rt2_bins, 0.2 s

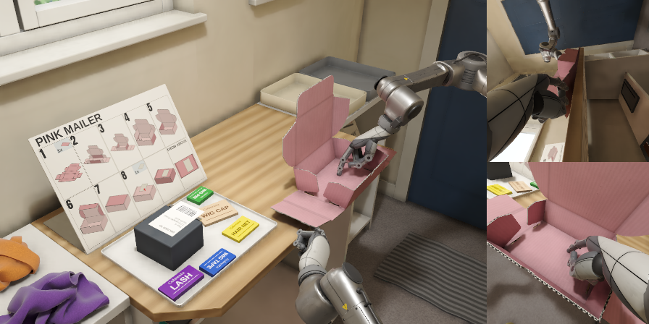R 540 -85 821, -21 28 -93, 98 11 -19, 0, tips 27 86 102, 31 118 131, 5 43 70, -11 41 63. L 571 279 800, 87 -35 -35, 19 89 -42, 0, tips 27 -85 102, 31 -119 131, 5 -43 69, -11 -40 63. Base. Camera 169 1099 1591, 48 -71 -52, -83 -56 0

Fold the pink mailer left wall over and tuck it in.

0 128 128 128 128 128 128 255 128 128 128 128 128 128 128 128 128 128 128 128 131 122 156 146 128 125 255 128 128 128 128 129 129 128 128 128 128 128 128 128 128 128
